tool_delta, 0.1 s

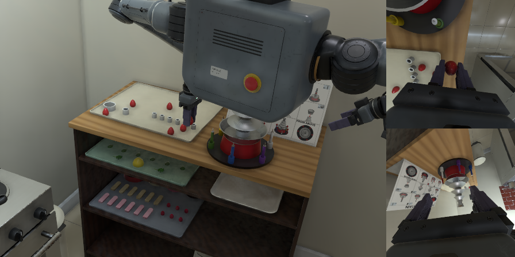R 542 592 1178, -58 64 50, -65 0 -76, 94. L 37 730 1370, 0 100 1, -51 0 -86, 29. Base. Camera 861, 4 49 87, 100 -7 0

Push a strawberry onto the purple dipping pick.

R499500499 L540512502500500510495
